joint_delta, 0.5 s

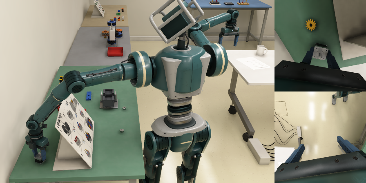R joints 102 2 77 82 79 104 94, 390 -546 396, 0 0 -100, 0 100 0, 110. L joints 71 100 -139 57 -35 41 -115, 69 740 33, 0 0 -100, -70 -71 0, 42. Torso joints 502. Base. Camera -1226 674 1046, 83 -30 -46, -33 -94 1

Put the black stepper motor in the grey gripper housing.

R500501501498500500501500 L384574760602308567654489 B500500500
